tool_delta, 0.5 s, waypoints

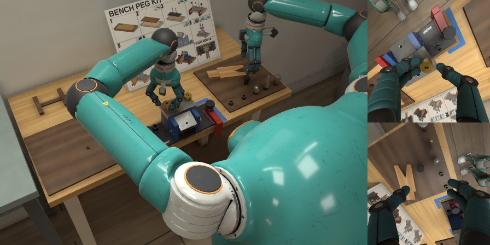R 249 792 979, 1 100 0, 17 0 -98, 76, tips 0 -47 146, 12 46 147, -12 46 147. L -34 806 782, 1 100 -1, -99 1 12, 30, tips 0 24 145, 12 -23 147, -12 -24 146. Base. Camera 934, 2 75 66, 100 -3 0

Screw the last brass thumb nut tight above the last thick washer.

R500500500500500500501t500500500i500500500 L501500500500500409490t500493501i500501500m500506501
